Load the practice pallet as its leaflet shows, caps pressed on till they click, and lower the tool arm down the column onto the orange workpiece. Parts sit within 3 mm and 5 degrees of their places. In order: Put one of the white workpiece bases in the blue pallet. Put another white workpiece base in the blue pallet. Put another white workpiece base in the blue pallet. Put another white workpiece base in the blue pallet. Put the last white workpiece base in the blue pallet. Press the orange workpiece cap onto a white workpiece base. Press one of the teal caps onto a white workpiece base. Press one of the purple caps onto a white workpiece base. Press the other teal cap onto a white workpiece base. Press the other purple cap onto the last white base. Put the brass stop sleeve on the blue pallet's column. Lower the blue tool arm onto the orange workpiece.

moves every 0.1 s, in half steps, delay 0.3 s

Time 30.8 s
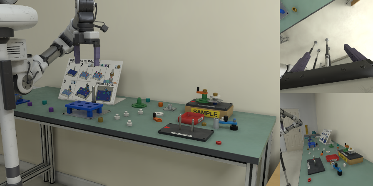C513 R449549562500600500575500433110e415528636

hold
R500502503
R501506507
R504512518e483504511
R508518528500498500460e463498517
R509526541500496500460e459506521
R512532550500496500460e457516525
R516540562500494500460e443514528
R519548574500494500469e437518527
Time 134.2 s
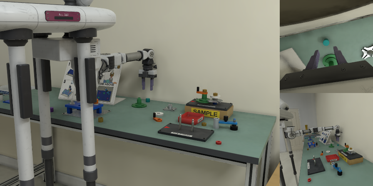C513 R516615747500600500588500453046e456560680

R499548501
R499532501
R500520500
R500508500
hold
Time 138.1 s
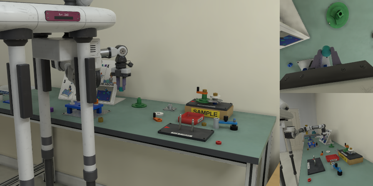C513 R473605707500600501588500453027e395555666

R462500464
R475500477
R486500486
hold
R499500499
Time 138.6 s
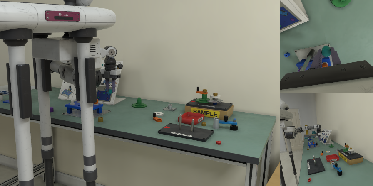C513 R460605694500600500588500453027e380556654

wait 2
B498498500
B492491500
B484482500
B477473500
B473468501
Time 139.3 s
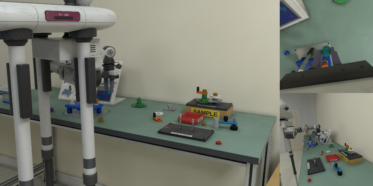C513 R458605693500600500588500453027e378556651

B471466501
B472467500
B477472500
B483479500
B491489500
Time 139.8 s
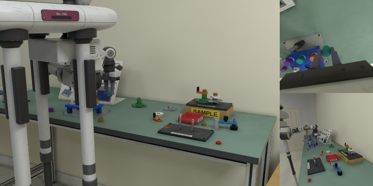C513 R461605675500600500588500453027e381556633

hold
hold
hold
hold
hold
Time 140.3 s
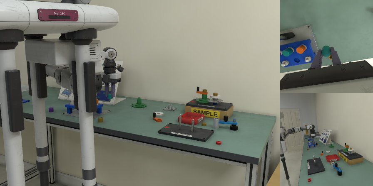C513 R463605662500600500588500453027e383556621

hold
hold
R494500500
R486500503
R474500505500498500500
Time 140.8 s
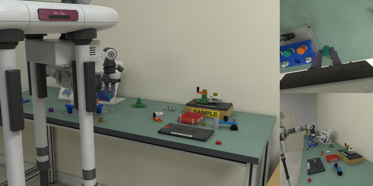C513 R462605663500600500588500453027e382556621

R462500509500494500500
R449500514500492500500
R438500516500492500500
R426502519500494500500
R419502523500494500500
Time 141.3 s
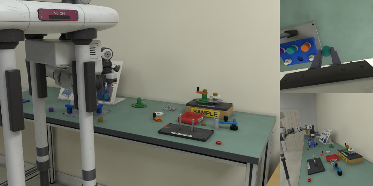C513 R456605664500600500589500455027e380557618

R416500523500492500500
R413496523501492501500
R412496522501494501500
R412500522500494500500
R419502520499492501500
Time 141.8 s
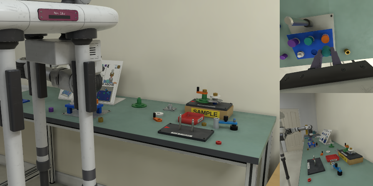C513 R435606670501600500592499462027e372558608

R428504517500494503500
R440508513501494501500
R453512509500494500500
R470518507500494500500
R483522505
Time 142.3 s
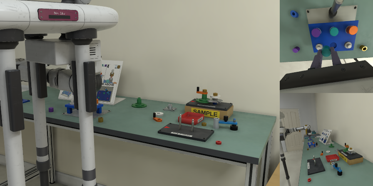C513 R413606675500600500594500467027e367559599

R493520504
R499514501500498500500
hold
R500502500
hold
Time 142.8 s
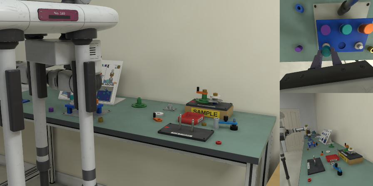C513 R407611677500600500595500470027e366562597

hold
R500502500
R497504500
R497504500
R499504499
R500506500
R500508500
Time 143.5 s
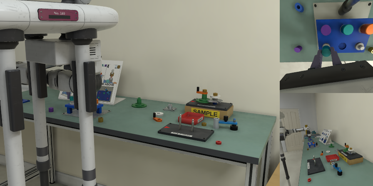C513 R407612677500600500596500471027e366562597

R500508500
R500508500
R500510500
R500510500
R500510500
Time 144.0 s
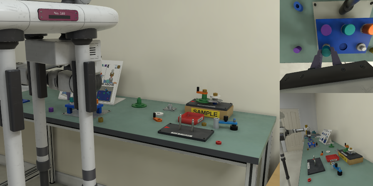C513 R407614677500600500596500471027e366563597

R500510500
R500510500
R499512499
R499516499
R499518499
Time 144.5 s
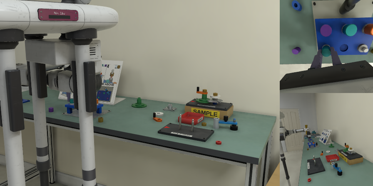C513 R407616677500600500596500471027e365564597

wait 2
R500512500
R500508500
R500504500
R499500501
R499498501
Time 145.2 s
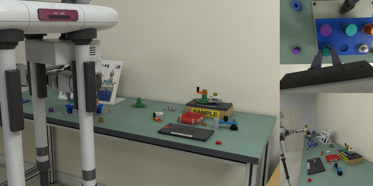C513 R407616677500600501596500471027e365564596

R499496499
hold
hold
hold
R499500501
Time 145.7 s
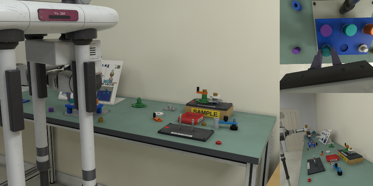C513 R407616677500600500596500471027e365564597

R499502501
hold
R500502500
hold
hold
R500500500500500500519
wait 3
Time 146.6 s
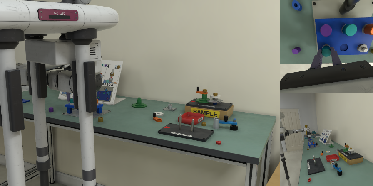C513 R407616677500600500596500471027e365564597

hold
hold
R500494500
R500486500
R500476500
R499468501
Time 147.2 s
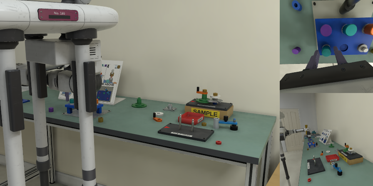C513 R407616677500600500596500471046e365564597

R494468503500496500500
R486474505500490500500
R473482507500486500500
R460490511500482500500
R443496516500480500500
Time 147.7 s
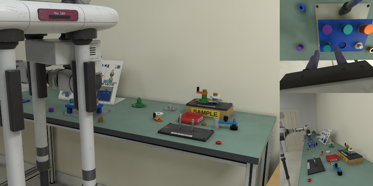C513 R406608677500600500596500473046e366561597

R432500522500480500500
R425500526500482500500
R425502526500482500500
R433504520501480501500
R445510515501480501500
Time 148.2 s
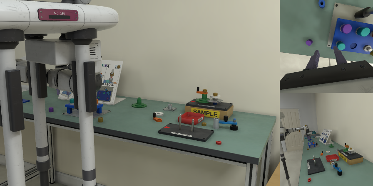C513 R392606681501600500599499490046e365559596

R456520512500480500500
R466532511500482500500
R474544508500482503500
R484556504500482503500
R491564503500484500500
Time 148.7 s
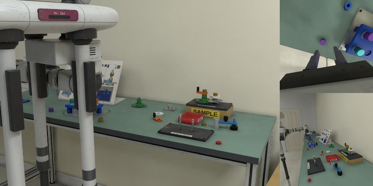C513 R377610686501600500600499508046e366560597

R497568500500488500500
R499558501500492500500
R500546500
R501530501
R500518500
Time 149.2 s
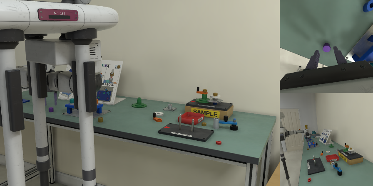C513 R373626687500600500598500522046e366567597

R500508500
Re500510497
hold
hold
R500500497
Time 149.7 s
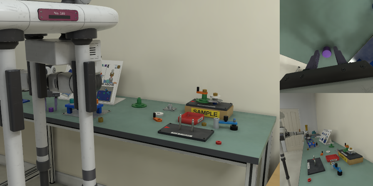C513 R373632687500600500597500523046e366571597

R501500496500500500460
R500500497500500500460
R500500500500500500460
R500500500
R500500500500500500467
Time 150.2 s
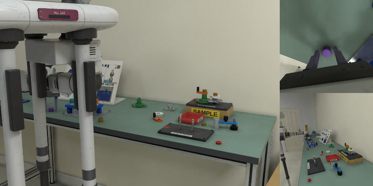C513 R374632687500600500597500523046e366572597

hold
R500500500
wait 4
R501494499
R501486499
R499472499
R499460499
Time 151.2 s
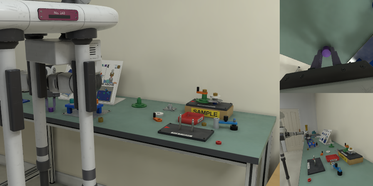C513 R374632687500600500597500523027e366572597

R500444500
R500432500500502500500
R504430499500506500500
R511436494500510500500
R520448492500518500500
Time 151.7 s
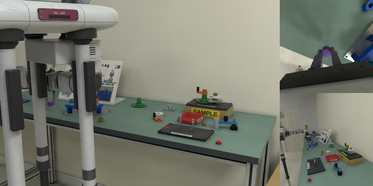C513 R374621686500600500597500523027e365567597

R528460489500524500500
R540472486500524500500
R548482481500524500500
R560492478500526500500
R572498474499526499500
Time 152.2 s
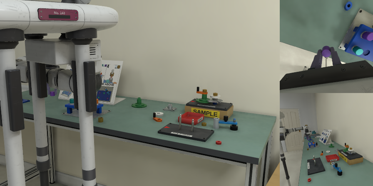C513 R379606684500600501600500508027e365559596

R584500469499524499500
R590500466499524499500
R591502462500526500500
R591502462500526500500
R590502463499524499500
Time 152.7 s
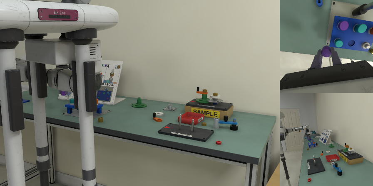C513 R398605677500600500599500484027e365558594

R588502467499524499500
R580502470499526499500
R567502471500524500500
R553506477500516500500
R540512484499508499500
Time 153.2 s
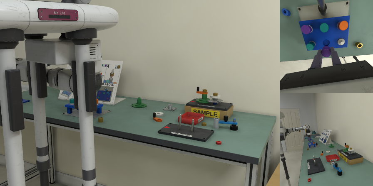C513 R422605667500600500592500461027e366558597

R524520490
R513526493
R506524497
R501516501
R499508501
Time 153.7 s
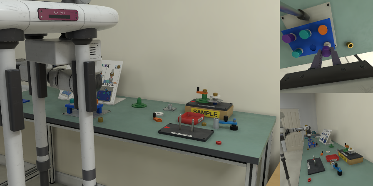C513 R433608663500600500588500452027e368559601

hold
hold
hold
R503500500
hold
R503502500
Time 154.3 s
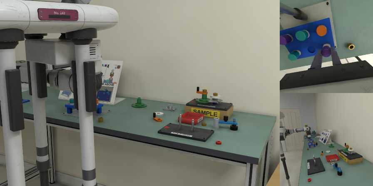C513 R433612662500600500588500452027e368561601

hold
R500504500
R500506500
R500508500
R500510500
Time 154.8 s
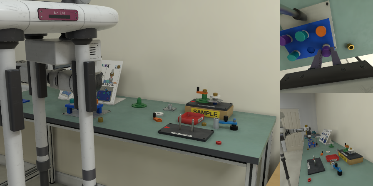C513 R434612662500600500588500452027e368561601

R500510500
R500510500
R500510500
R500510500
R500508500
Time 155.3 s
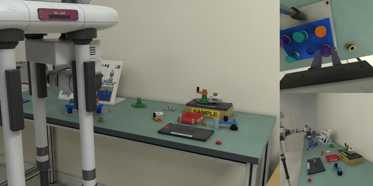C513 R434615662500600500588500452027e368563601

R500510500
R500514500
R500516500
R500516500500500500500
hold
hold
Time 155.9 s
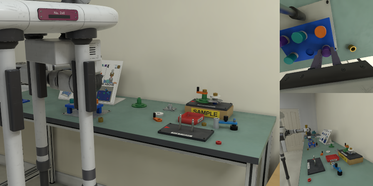C513 R434616662500600500588500452027e368563601

R500510500e500510500
R500506500e500508500
R500500500e499502499
R500496500
R500494500
R500494500
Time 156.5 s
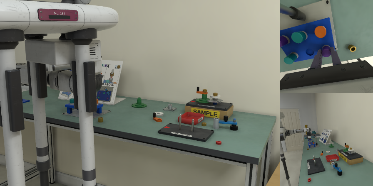C513 R434616662500600500588500452027e368564601

R500496500
hold
hold
hold
R500504500
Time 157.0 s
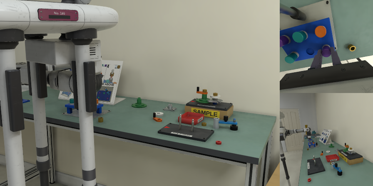C513 R434615662500600500588500452027e368564601

R500508500
hold
hold
hold
R500500500500500500519
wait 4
